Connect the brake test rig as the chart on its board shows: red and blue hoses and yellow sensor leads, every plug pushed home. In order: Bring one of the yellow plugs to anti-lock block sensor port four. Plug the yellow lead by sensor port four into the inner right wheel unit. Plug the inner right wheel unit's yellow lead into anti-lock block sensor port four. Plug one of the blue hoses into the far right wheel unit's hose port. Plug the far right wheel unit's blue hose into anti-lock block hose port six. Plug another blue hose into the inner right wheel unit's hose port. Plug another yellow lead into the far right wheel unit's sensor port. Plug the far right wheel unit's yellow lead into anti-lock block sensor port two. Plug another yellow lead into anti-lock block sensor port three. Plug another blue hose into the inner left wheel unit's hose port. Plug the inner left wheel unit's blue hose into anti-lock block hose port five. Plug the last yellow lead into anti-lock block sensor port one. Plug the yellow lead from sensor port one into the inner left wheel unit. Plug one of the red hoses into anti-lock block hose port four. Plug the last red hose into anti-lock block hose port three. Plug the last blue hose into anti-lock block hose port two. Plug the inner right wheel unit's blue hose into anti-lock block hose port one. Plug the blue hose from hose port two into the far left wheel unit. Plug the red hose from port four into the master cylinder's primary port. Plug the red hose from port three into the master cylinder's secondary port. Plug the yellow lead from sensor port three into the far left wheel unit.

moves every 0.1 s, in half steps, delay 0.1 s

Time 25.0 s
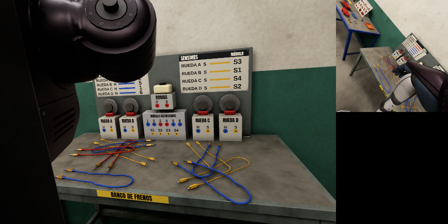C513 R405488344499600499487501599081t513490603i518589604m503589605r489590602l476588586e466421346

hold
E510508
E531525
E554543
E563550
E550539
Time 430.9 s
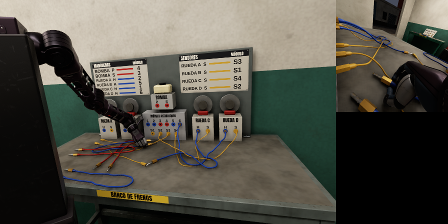C513 R464605502544589511532496405010t514523591i514555592m505536562r492534555l482533550e412528473

hold
hold
R499496498
R497496499498498501500
R496496500498496501500
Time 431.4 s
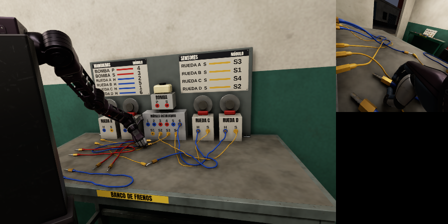C513 R464605502544589511532496405010t514523591i514556591m505536562r492534555l482533550e412528473

R495496498498496501500
R495496498498496501500
R497496497498496501500
R497496497
hold
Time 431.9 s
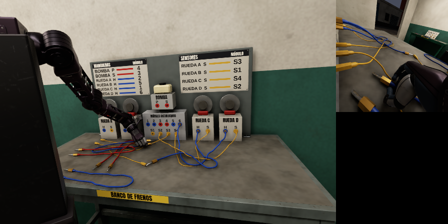C513 R463604502543590511536495407010t514523591i514556591m505536562r492534555l482533550e409528473

hold
hold
Rt500505500i500496501
hold
Ri500495500
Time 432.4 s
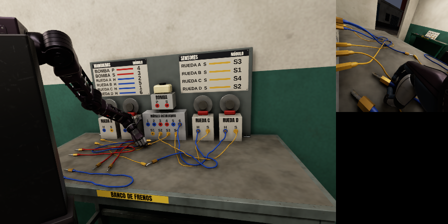C513 R463604502543590511536495407007t514525591i514554592m505536562r492534555l482533550e408528473

Ri501494500
Ri501494500m500501500
Rt500496500
Ri501493499
Ri501493498
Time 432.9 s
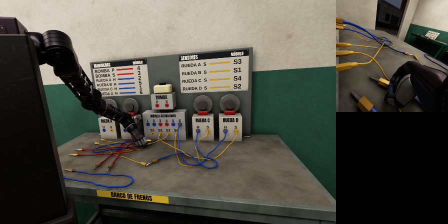C513 R463604502543590511536495407005t514525591i515549593m505537562r492534555l482533550e408528473

Ri501494498
Ri501494498
Ri501494498
Rt500503499i500497498
Rt501508497i501493495m500500498r500500498l500500499
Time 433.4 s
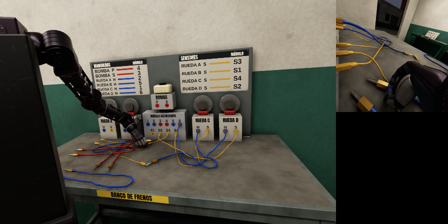C513 R463604502543590511536495407005t514523591i516544593m505537562r492534555l482533550e408528473

Rt501513495i502489492m500500497l500500498
Rt501514493i503486490r500500497
Rt501513494i503486490m500500497l501500498
Rt501513494m500500497r500500498l501500498
R498500496r500500498
